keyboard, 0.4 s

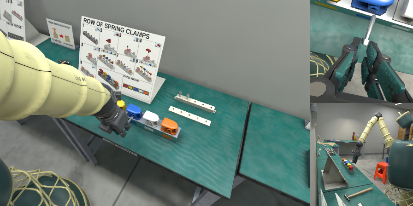R -114 561 340, 11 97 21, 89 0 -46, 12. Base. Camera 637, 1 77 64, 100 -1 0

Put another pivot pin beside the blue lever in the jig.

> f8 w2 i1 q1 l1 x6
